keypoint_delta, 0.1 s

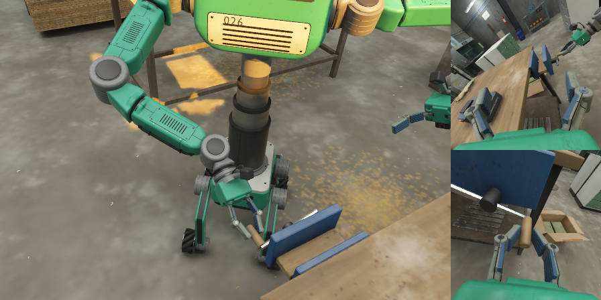R 93 699 494, 44 42 -80, -87 0 -49, 21. L 462 491 612, -67 21 -71, -63 35 70, 116. Camera 1463, 3 67 74, 100 -4 0

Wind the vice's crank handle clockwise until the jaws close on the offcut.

R520533510496499499504499503 L500500500501501499501500500
